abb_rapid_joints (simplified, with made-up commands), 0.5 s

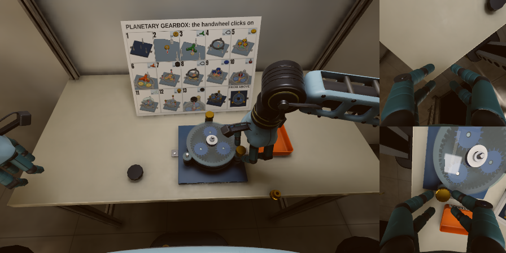R joints 85 57 -89 132 -94 89 -117, 350 -162 97, 0 0 -100, 98 22 0, 31, tips 19 -24 131, 19 24 131, -19 24 131, -19 -23 131. L joints 116 109 -109 139 -90 100 -99, 289 370 134, 0 0 -100, -65 -76 0, 28, tips 19 22 131, 19 -23 131, -19 -22 131, -19 21 131. Torso joints 699. Base. Head -1 56. Camera 124 -1 537, 56 -1 -83, -2 -100 0
T_ROB_R: MoveAbsJ [84.8,56.6,-88.8,131.9,-94.1,89.5,-117.2], v10, fine, tool0;
T_ROB_R: g_MoveTo 31.3;
T_ROB_R: Set_thumb [18.8,-23.7,130.6];
T_ROB_R: Set_index [18.6,23.8,131.2];
T_ROB_R: Set_middle [-18.6,23.7,131.1];
T_ROB_R: Set_ring [-18.6,-23.2,131.3];
T_ROB_L: MoveAbsJ [116.0,108.5,-108.5,139.2,-90.4,100.1,-98.8], v10, fine, tool0;
T_ROB_L: g_MoveTo 28.1;
T_ROB_L: Set_thumb [18.6,21.5,130.6];
T_ROB_L: Set_index [18.6,-22.7,131.5];
T_ROB_L: Set_middle [-18.6,-21.8,130.8];
T_ROB_L: Set_ring [-18.6,21.5,131.1];
Set_torso [698.6];
Set_base [0.0,0.0,0.0];
Set_head [-1.3,55.6];

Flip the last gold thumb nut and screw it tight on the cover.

T_ROB_R: MoveAbsJ [84.6,53.4,-88.5,128.5,-94.5,89.7,-171.1], v40, fine, tool0;
T_ROB_R: g_MoveTo 31.6;
T_ROB_R: Set_thumb [18.8,-23.6,130.6];
T_ROB_R: Set_index [18.6,24.1,131.1];
T_ROB_R: Set_middle [-18.6,23.1,131.3];
T_ROB_R: Set_ring [-18.6,-22.9,131.1];
T_ROB_L: g_MoveTo 28.3;
T_ROB_L: Set_thumb [18.6,22.3,130.6];
T_ROB_L: Set_index [18.6,-22.8,131.4];
T_ROB_L: Set_middle [-18.6,-22.0,130.9];
T_ROB_L: Set_ring [-18.6,21.5,131.0];
Set_base [0.1,0.1,0.0];
